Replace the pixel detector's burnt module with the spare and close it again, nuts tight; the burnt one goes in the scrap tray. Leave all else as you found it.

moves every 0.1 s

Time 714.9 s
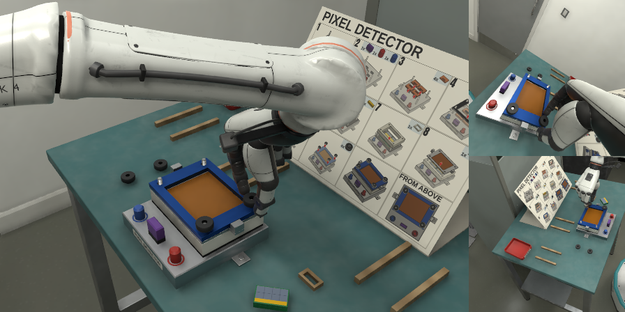C536 R505627402500600500457500590019t521538677i522596678m509562597r486559583l470556576e428545341

Rt500498500i499500500m500500507r500498509l500499507
Rm500500503r500499507l500499506
R500500500500502500500m499500503l500499505
R499500499500510500500r500500502l500500502
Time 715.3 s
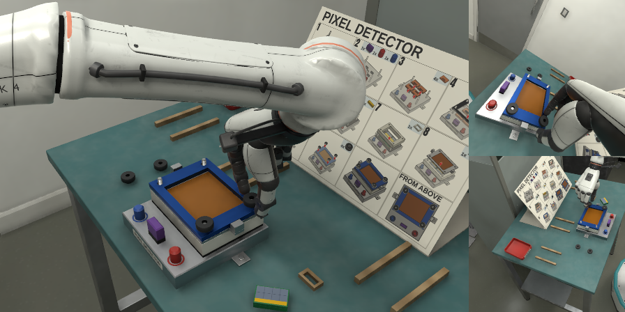C536 R505628402500600500458500591021t521537677i521597678m509561604r486557593l470556584e428545341

R498500497500520500500r500500501
R498500497500532500500
R499501499500540499500
R499500499500540499500i500501500
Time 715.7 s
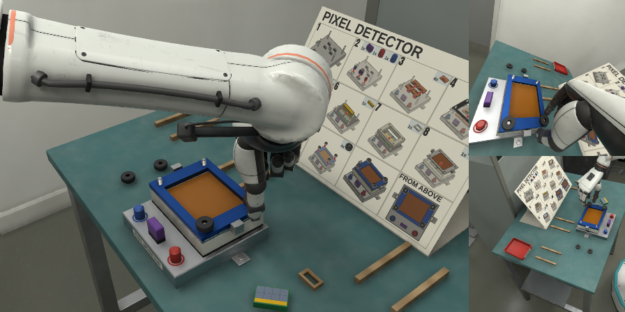C536 R505628401498600499501501600020t521536677i521595678m508562605r486557594l470556584e416541337

R499500499500536498500
R499499500500533498500
R498498500500530498500
R498499499500526498500
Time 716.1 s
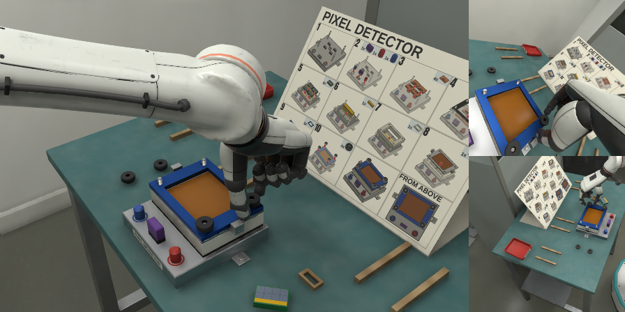C536 R505628401498600499546502589021t521537677i521597678m509562605r486557594l469556584e401540333

R499500500500524498500
R499500500500523499500
R499500500500522499500t501500500
R499500500499522499500
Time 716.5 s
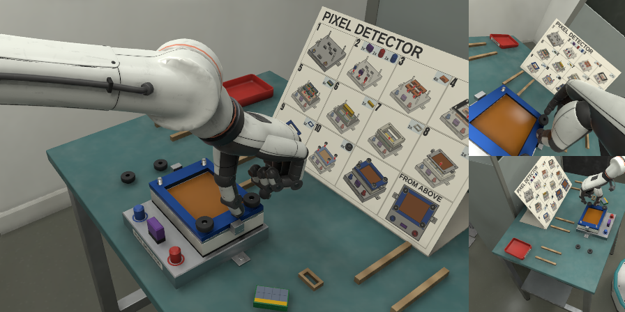C536 R505628401498600500577501564022t520536677i521597678m508562605r486557594l470556584e395540329

R499501501499522499500
R499500501499521499500t501500500
R499500500499522499500t502500500
R500501500499524499500
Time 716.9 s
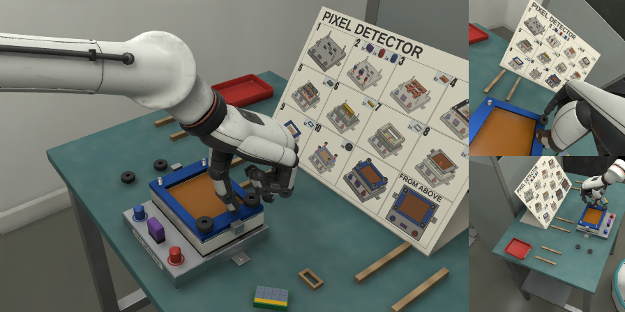C536 R505628401498600500592502539022t521536676i521597678m508562605r486557594l470556584e394540328

R500501501499525499500
R500500501499525499500
R500500500499530499500
R500501500499538500500
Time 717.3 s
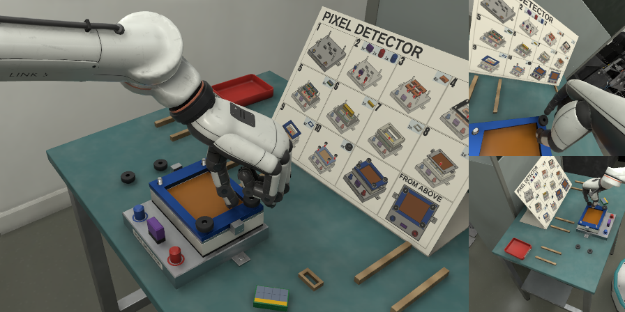C536 R505628401499600501600501501022t522536676i521597678m508562605r486557594l470556584e398540330

R501500500499544500500
R501500500498547500500t499500500
R500501501498549501500
R500502501499549501500
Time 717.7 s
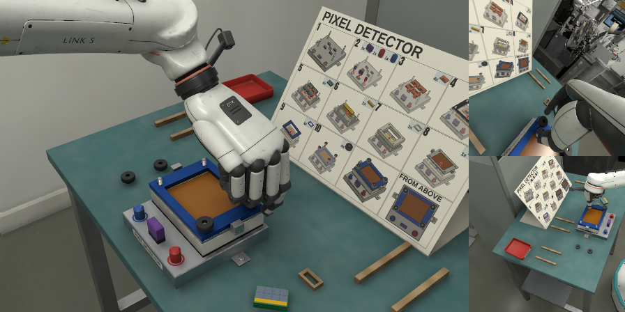C536 R506628401500600502578501438021t521536676i521597678m508562605r486557594l470556584e411541344

R500502501499543501500
R500501501498534501500
R501501501498522501500t506504501i500494500
R502501501499510501500t509504501
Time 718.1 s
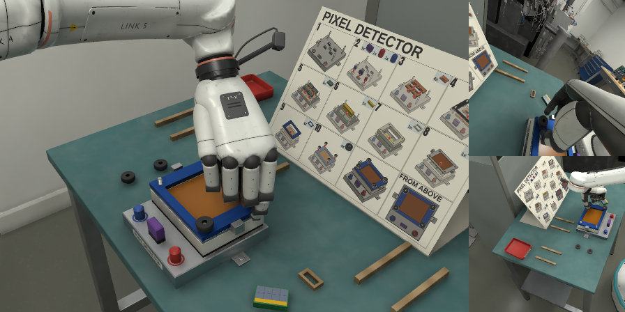C536 R505628401500600501529501404018t511539675i521596678m508562605r486557594l470556584e422546356

Rt510504501i500494500
R503501499500501500500t511505501i501494500
Rt510504501i501494500
Rt510505501i501494500
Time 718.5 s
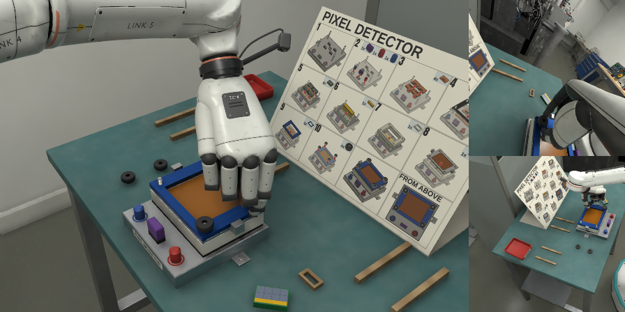C536 R505628401499600501527501404010t512544676i522588679m508562605r486557594l470556584e423546357

Rt510505501i500499500
R502500500t509501500i500496499
Rt509504499i501493498m500500499r500500499
Rt509508499i501489497m501500496r500500496l501500496
Rt509510498i502487496m501500495
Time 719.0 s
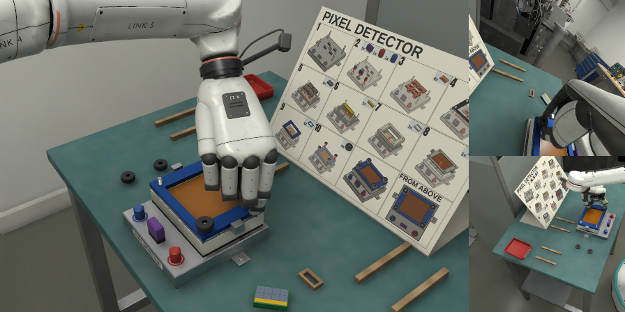C536 R505628401499600501527501404007t512545676i522586679m509562604r486557592l470556583e423546357

Rm500500495r500500496l501501496
R502500500500498499500m500500495r500500496l501501496
R502500500500491499500m500500496r500501496
R502499500500483499500i502489497m500500496r500501496l500501497
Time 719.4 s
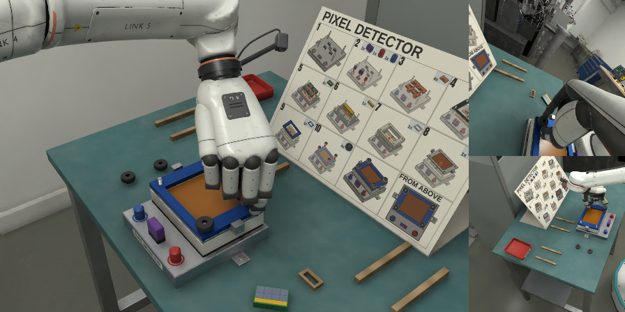C536 R505629401499600500533501406007t514545676i522586678m509562597r486557586l471557578e421545355

R502499500500476499500m500500496r500501496l500501497
R503499500500471499500t506510498m500500496r500501496l500501497
R502499500501469499500t505510498m500500496r500501497l500501497
R502499501501468499500
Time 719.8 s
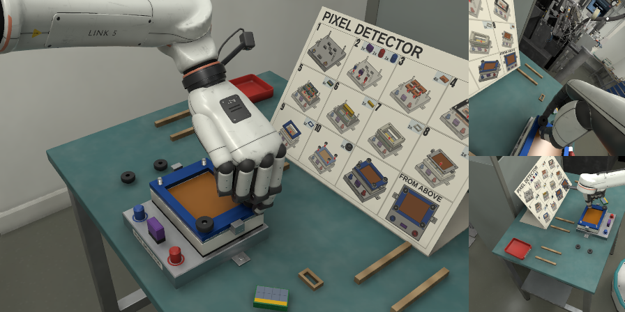C536 R505629401499600500568501426007t516545676i522586678m509562592r486558582l470558574e413542346

R502498501501468499500t504510498m500501497r499502498l499501498
R501498501501469499500
R501499501501469499500
R500499501501469499500t505509498i501490497m500501499r500502499l501500500
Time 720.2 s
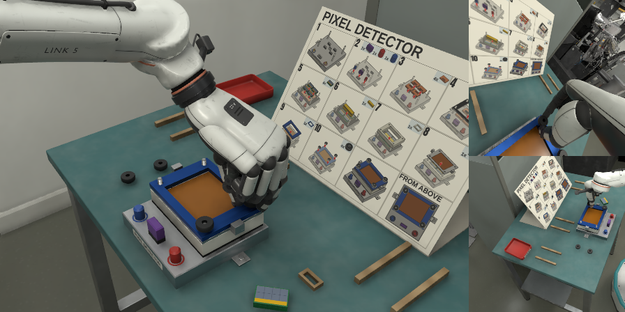C536 R505628401498600499594501466006t518546676i522584678m509563589r485560580l469559572e404540336

R500500501502469499500
R500500501502470499500t502509498i502489497
R499500501501470499500
R499501501501471499500
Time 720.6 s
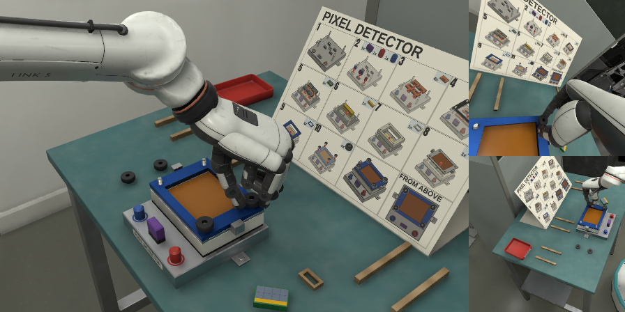C536 R505628401498600498599502512006t520547676i522586679m509564589r486562579l469559572e396540329

R499501501502474499500
R499501500502477500500
R498501500501478500500t500507498
R498501501501479500500
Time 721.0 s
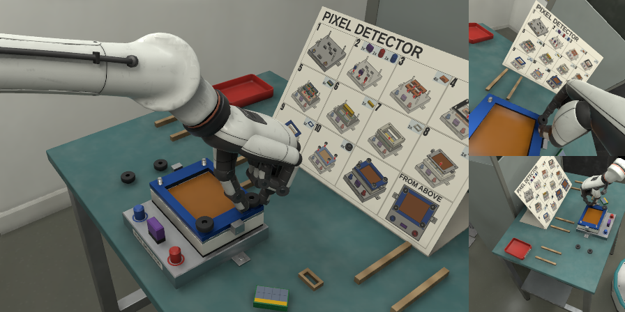C536 R506628401499600498588502547006t520548676i522586679m509564589r486562579l469559572e394540328

R498501501501479500500
R497501500501478500500
R497501500502477501500
R497501500502477501500t499506498i502487496
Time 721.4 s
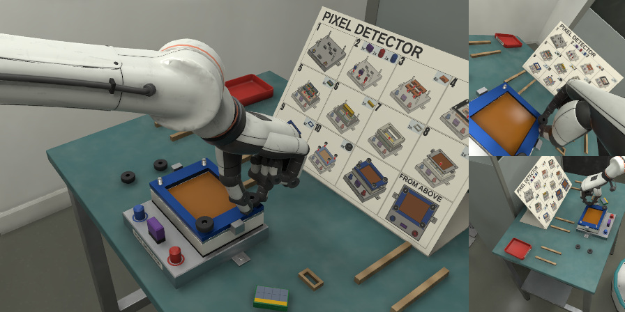C536 R506628401500600499567501574006t519548676i522586679m509564589r486562579l469559572e396540330

R497501500501475501500
R497501499501473502500
R497501499501471502500
R497501499500469502500
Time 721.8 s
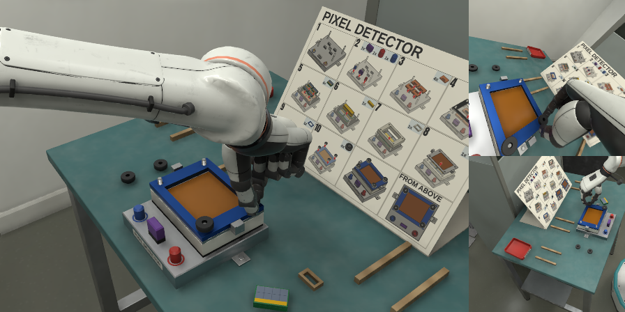C536 R506628401501600499538500592005t518549675i522587679m509564589r486562579l469559572e405540334

R497501499500469502500
R497501498500469502500
R496501498500469502500
R494501498499469503500t504506499i502486496
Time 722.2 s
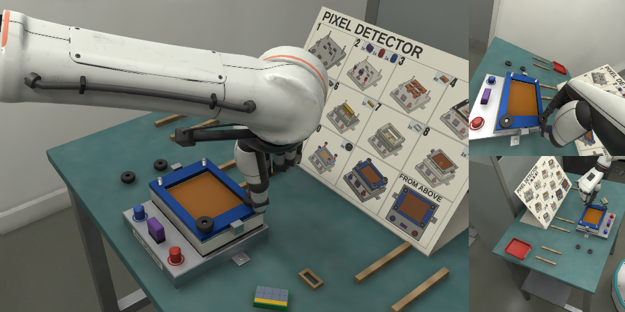C536 R507628401503600500487500599005t518550675i522588679m509564589r486562579l469559572e418542338

R493501498499473504500
R491501498499479504500t503505499
R489501498498488504500
hold
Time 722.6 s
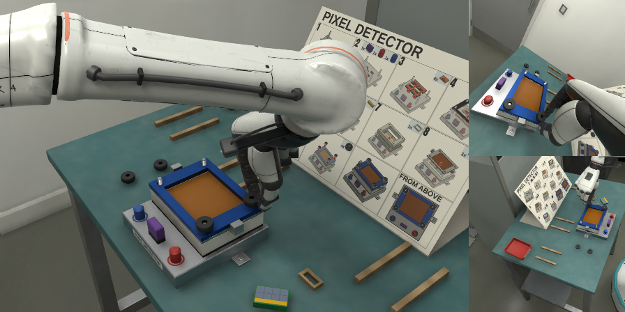C536 R508628402504600501460500592002t521553675i521589679m509564589r486562579l469559572e427544341

hold
Rt501502500i502491498
Rt500501500i500498500
Rt500499500i500501500
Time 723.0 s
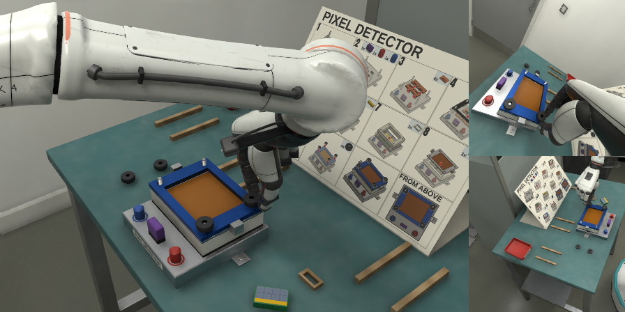C536 R508628402504600501460501592002t521553675i521590680m509564589r486562579l469559572e427544341

Rt500498500i500501500
Rt500497500i500501499
Rt500496500i500501499m500500501r500500501l500500501
R488502499t500490501i500505498m500499506r500498505l500498504
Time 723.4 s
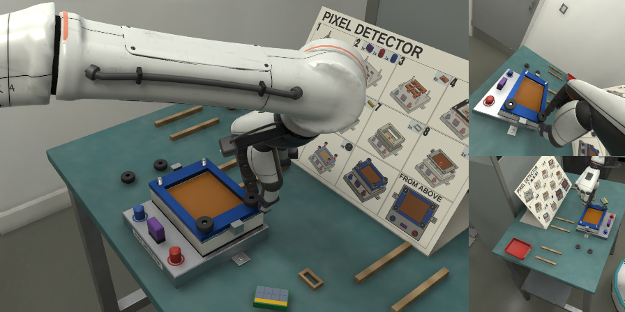C536 R508628401504600500460501592009t521549675i520596680m509564589r486562580l469559573e427544341

R488502499499496504500t500488501i500505498m500497510r500496509l501497507
Ri501502498m500498511r500496509l501497508
Rt500495501i501499499m499500508r500499507l500499507
R489500499499501504500t501497501i502497499m499501506r500500505
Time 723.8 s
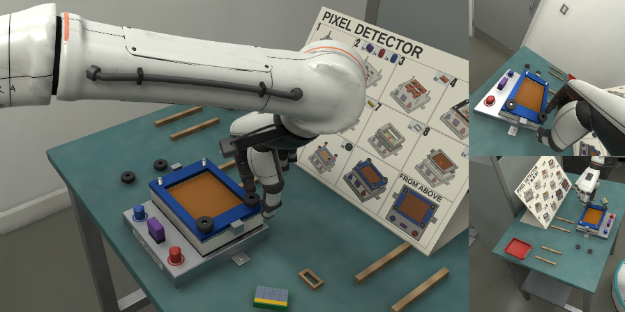C536 R508628401503600500460501592022t521538676i520601678m509562602r486558591l470556582e427544341

R489500499499510504500i502495499l500500503
R489500499499521503500t500499500i502494499m500500502r500499502
R491500499500532503500
R493499500500538502500i503494500m500500501r500500501
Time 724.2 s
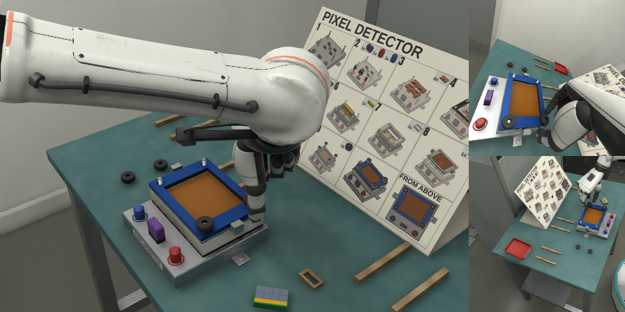C536 R505628401500600499499501600022t521536677i522598677m509562605r486557594l470556584e418542338

R496499500500537501500i502494500
R497499500500535500500
R497499499500532499500i499501501
R497498500500528499500
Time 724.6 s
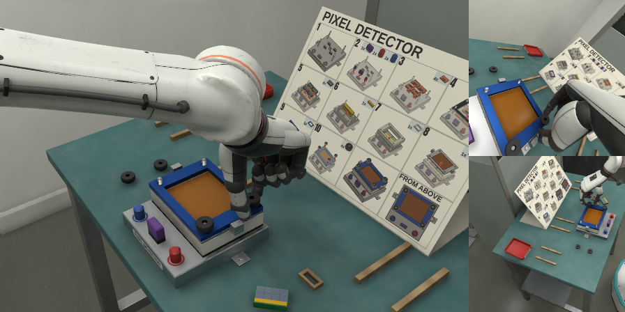C536 R505628401499600499548501588019t520538676i522595678m509562605r486557594l470556585e402540333

R497500500500524499500i499502500
R497500500500523499500t502499501i499501500
R496500501500523499500t504499501
R496500501500523500500t507498501
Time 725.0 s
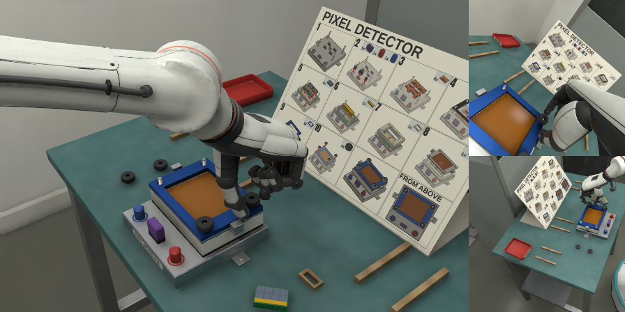C536 R505628401500600499575501566019t513538676i522597678m509562605r486557594l470556585e395540329

R496500502500522500500t510497501
R496500502500522500500t514496501
R495500503500523501500t517495502
R494500504501525501500t520495502
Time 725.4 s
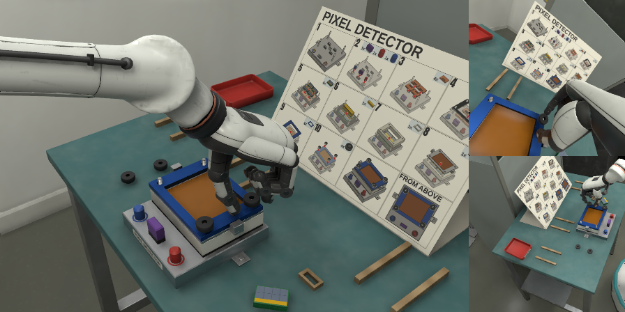C536 R505628401499600500592501538021t518537677i521597678m509562605r486557594l470556585e393540327

R497500502500526500500t509498501
R497500503500526501500
R498500504500527500500t514496501
R499501501499533500500t504499500
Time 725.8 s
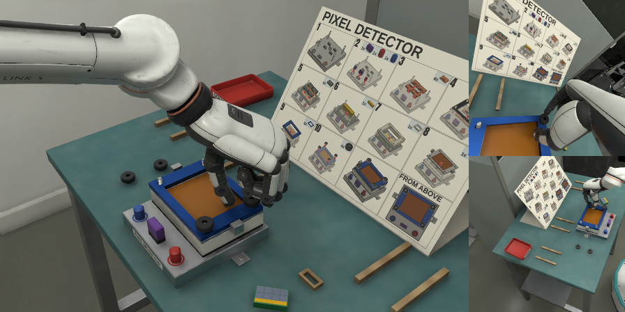C536 R504628401499600501600501506023t528535677i521597678m509562605r486557594l470556585e395540328

R499500500499541501500t495501499
R499500500499546501500t493502499
R500500500498548500500
R500500500498549501500
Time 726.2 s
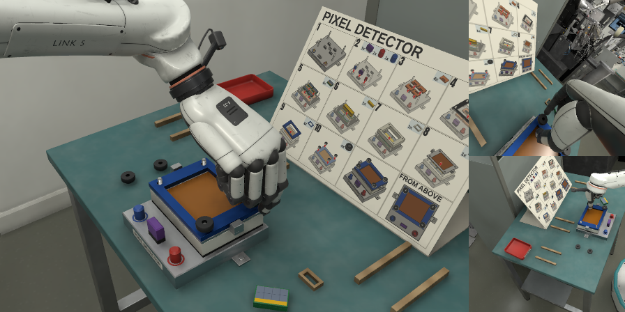C536 R504628401500600502577501436021t522536676i521597678m509562605r486557594l470556585e407540339

R500501500498549501500t499500500
R499501500498543501500
R499502500499532501500i500499500
R499501499499520501500t500504500i500495500
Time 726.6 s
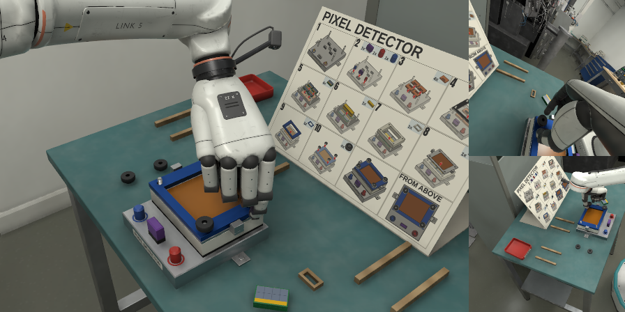C536 R504628401500600502530501405021t521537676i522596678m509562605r486557594l470556585e420545354

Ri500495500
R500501499499502501500t500504500i500494500
Rt500504500i500494500
Rt500504500i500494500
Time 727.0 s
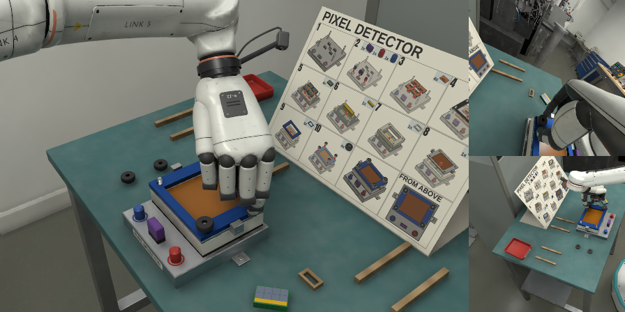C536 R504628401499600501527501404014t521540677i522589679m509562605r486557594l470556585e422546356

Rt501505500i501494500
Rt500505500i500499499
R499501499t500505500i500500499
Rt500506500
Rt500502500i500499500
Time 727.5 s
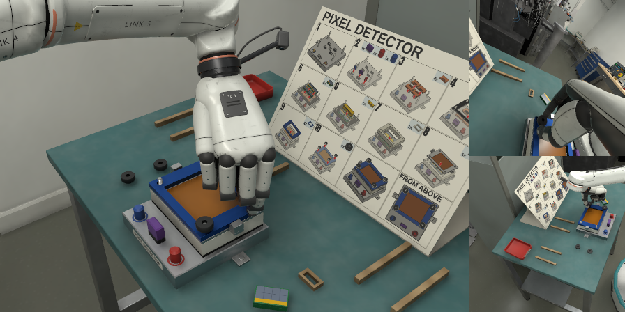C536 R504628401499600501527501404010t521544677i522588678m509562606r486557594l470556585e422546356

R499501498499496500500t501505499i501494499m500500499r500500499l500500499
R500501498499490500500t501508497i502490497m500499495r500500496l500500497
R499501498500482500500t500511497i501489497r500500496l501500496
R499501498500475499500m500500495r500500496l501501496
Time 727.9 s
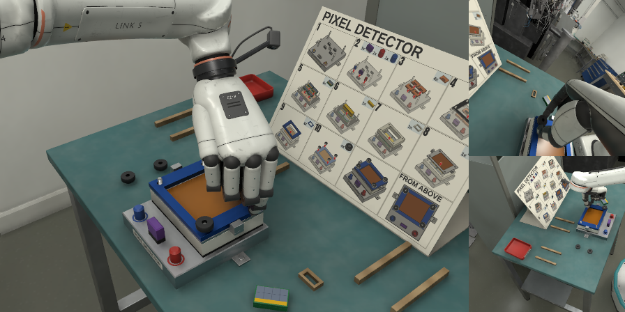C536 R504628401499600501541501409008t522545677i522587678m509562602r486557591l470556582e419544353

R499501499500470499500m500500495r500500496l501501496
R499501500500469499500r500501496l500501497
R498501500500469499500m500500496r500501496l500500497
R498500500500469499500t500508498i502489497m500500496r500501496l500501497
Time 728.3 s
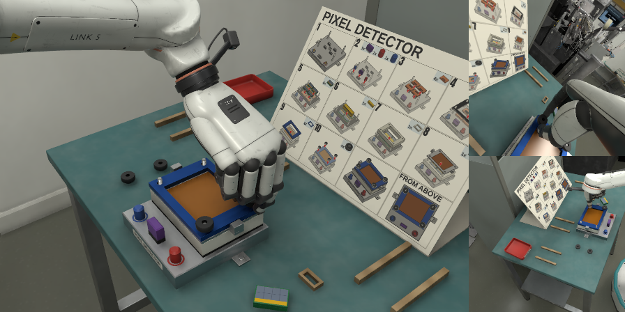C536 R504628401499600500578501437007t522546677i522588678m509562597r486558586l470557577e409541342

R498500500501470500500
R498500500501470500500m500500496r500501496l500501497
R497500501501470499500
R497500501501469499500m500501496r500501497l499501498
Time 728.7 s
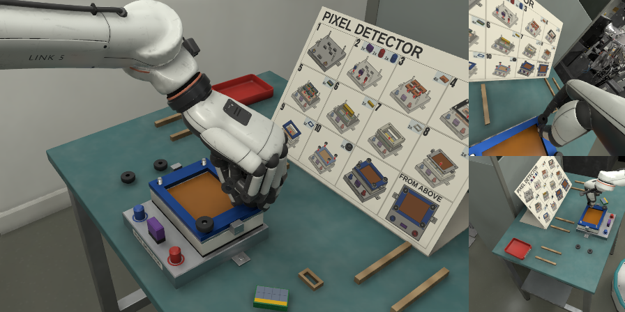C536 R505628401499600499598501480007t522548676i522590679m509562592r486559581l470558573e400540332

R497500501501470500500
R497500501502470501500t500505498m500502498r499502499
R497500501502472501500
R496500500502476500500t501504499
